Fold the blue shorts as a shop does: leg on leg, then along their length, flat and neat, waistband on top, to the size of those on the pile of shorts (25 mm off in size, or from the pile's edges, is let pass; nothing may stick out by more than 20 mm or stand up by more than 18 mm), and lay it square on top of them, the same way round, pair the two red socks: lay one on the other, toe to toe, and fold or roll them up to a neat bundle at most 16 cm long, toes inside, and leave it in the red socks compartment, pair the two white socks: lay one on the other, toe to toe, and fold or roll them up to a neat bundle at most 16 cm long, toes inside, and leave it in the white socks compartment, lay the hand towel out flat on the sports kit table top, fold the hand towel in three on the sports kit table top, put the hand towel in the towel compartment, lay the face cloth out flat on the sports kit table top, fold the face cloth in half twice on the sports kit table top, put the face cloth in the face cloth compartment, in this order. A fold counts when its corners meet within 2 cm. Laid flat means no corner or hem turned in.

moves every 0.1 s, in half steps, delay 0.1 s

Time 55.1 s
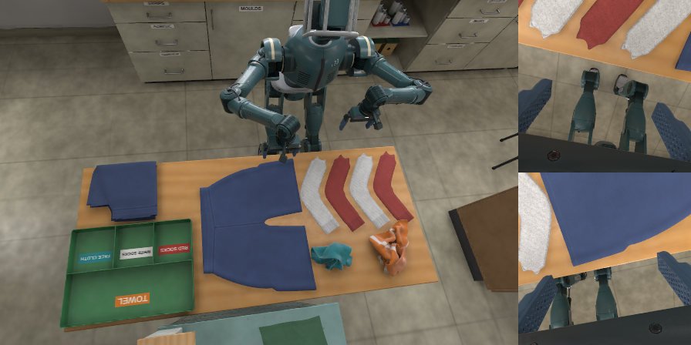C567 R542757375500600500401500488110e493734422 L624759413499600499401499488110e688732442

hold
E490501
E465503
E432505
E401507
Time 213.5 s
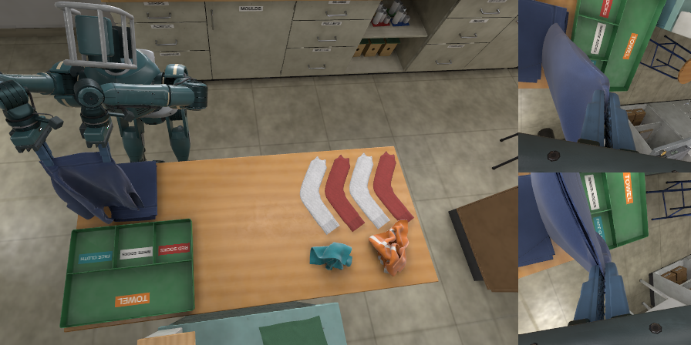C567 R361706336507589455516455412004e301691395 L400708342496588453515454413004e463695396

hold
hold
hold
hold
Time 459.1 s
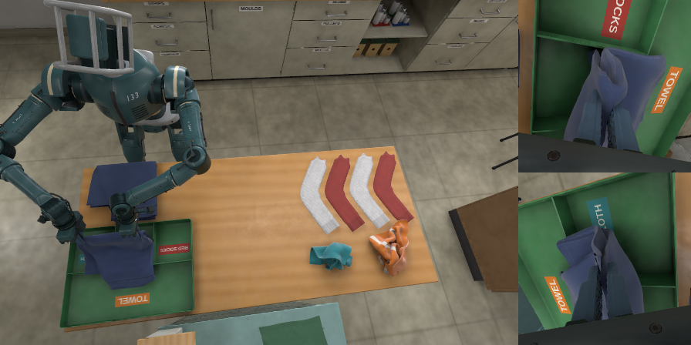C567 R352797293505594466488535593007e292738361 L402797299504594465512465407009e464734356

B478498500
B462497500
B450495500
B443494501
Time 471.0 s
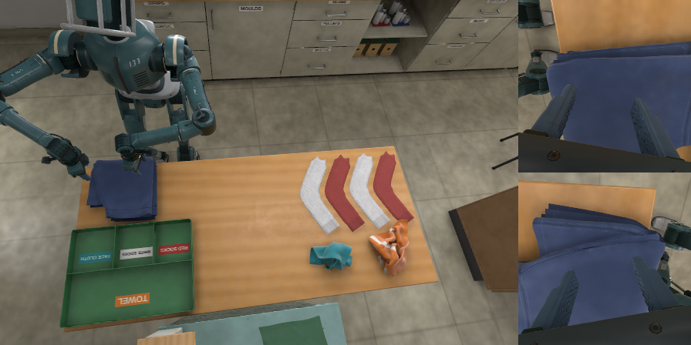C567 R342796365500600500458500591060e280723405 L396795371500600500480500402060e467737398

R511498465500464500500 L505498463500534500500
R511498465500464500500 L505496461500536500500
R513496465500464500500 L505496461500536500500
R513494465500464500500 L505496461498536500500
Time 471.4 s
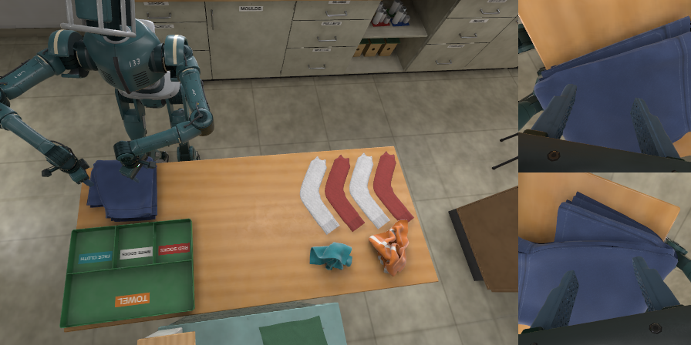C567 R344795358500600500438500578060e285724402 L397794364500600499458499409060e465737397

R513498465500464500500 L505498463498536500500
R513502465500466500500 L507498465500536500500
R515502463500466500500 L507500463500536498500
R517500462498464500500 L505500461500536498500
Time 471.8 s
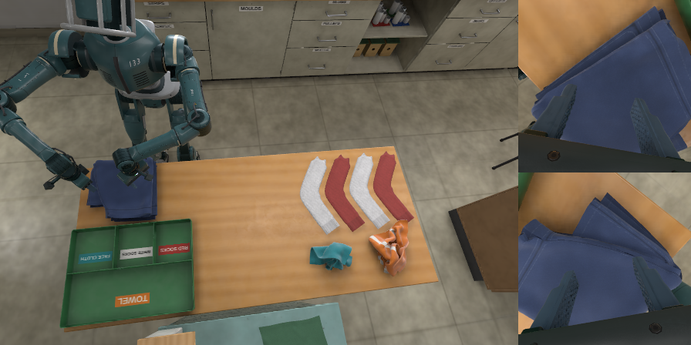C567 R347795350500600501417500556060e291725398 L398794356499600499433499426060e462737396

R519498464498464498500 L505500461500536500500
R519498464500464498500 L504500459500536500500
R519500462500464500500 L504500459498536500500
R521500460500464500500 L506502459498536500500
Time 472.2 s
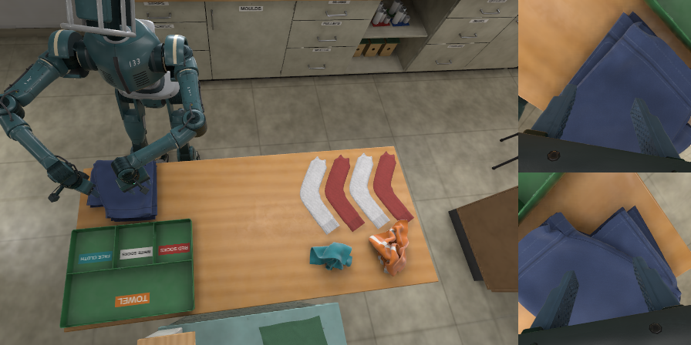C567 R350794343501600501406500533060e298727395 L399794347500600500416500446060e458736395

R521502460498464500500 L508502459500536500500
R521500462498464500500 L508502459500536500500
R519500464498468500500 L505500463498532500500
R517498466500472500500 L503498468498528500500
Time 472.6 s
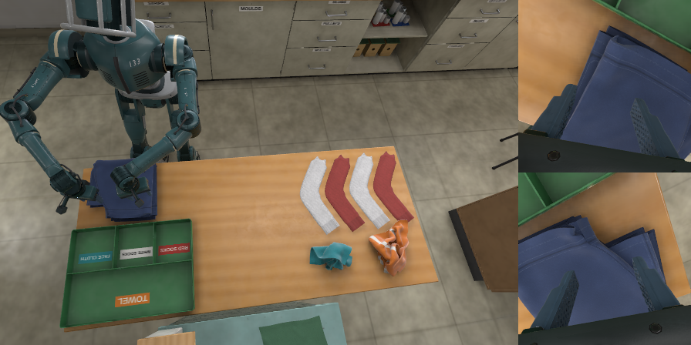C567 R354794334500600501400500507060e307729392 L400794339499600500405499470060e452737394

R514500475500478500500 L504498476500522500500
R510500481500482500500 L504500482500518500500
R505500490498490500500 L501500490
L500500496
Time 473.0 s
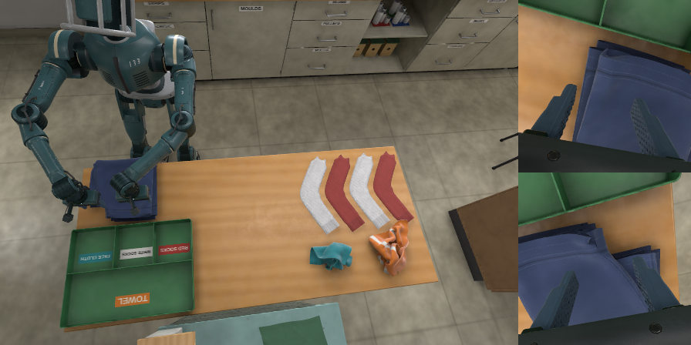C567 R357794329500600501401501490060e316731390 L401794334499600500401499487060e447737393

hold
hold
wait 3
L500500498
hold
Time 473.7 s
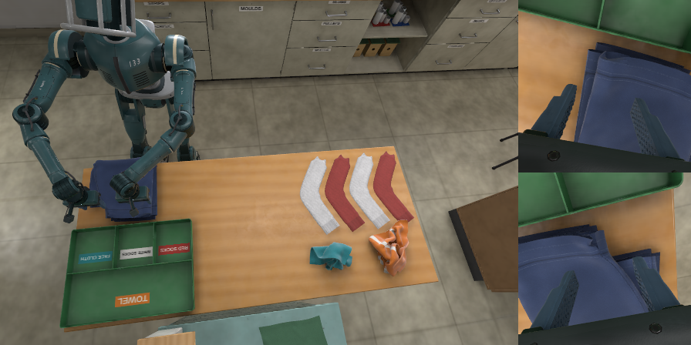C567 R357794328500600500401500488060e316731390 L401794333499600499401499488060e447737393

hold
hold
R498502504500508500480 L499502506500492500480
R495504510500516500500 L499502512500482500500
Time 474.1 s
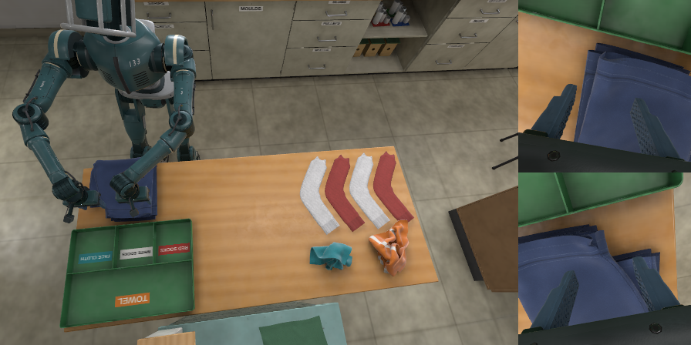C567 R357794328500600500401500489060e316731390 L401794333499600499401499487060e447737393

R490506519500524500500 L500504518500474500500
R486506523500528500500 L500504522500468500500
R484506526502530500500 L500506526500466500500
R484504526502532500500e467488509 L498508526500464500500
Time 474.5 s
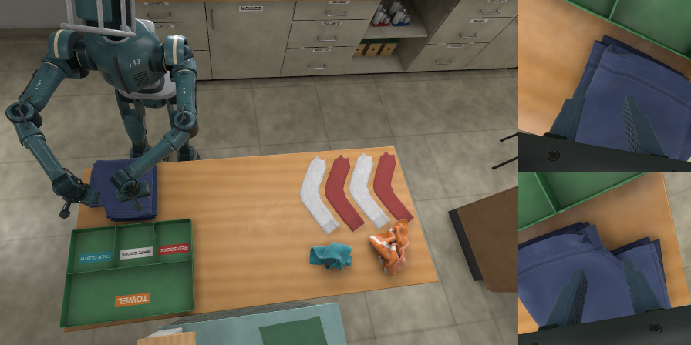C567 R355796332500600500400500507040e311731391 L401795337499600499405499468040e450737394

R486506525500532500500 L498510526500464500500
R488508527500532500500 L500510526500464500500
R488510527500532500500 L500510526502464500500
R488510527500532500500 L498510526502464500500
